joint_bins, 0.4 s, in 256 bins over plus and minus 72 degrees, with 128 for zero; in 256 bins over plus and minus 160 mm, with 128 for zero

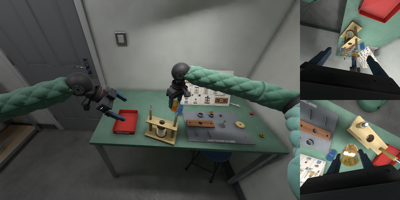R joints 73 54 -72 124 83 -98 41, 638 -216 232, 1 0 -100, -44 90 0, 53. L joints 73 57 -72 136 90 -58 -19, 559 70 304, 9 -65 -75, 99 -3 15, 109. Torso joints 679. Base. Camera 147 -10 689, 76 -9 -64, -12 -99 0

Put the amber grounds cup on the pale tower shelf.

128 121 126 133 128 127 138 111 128 128 128 128 128 128 128 253 128 128 128 128
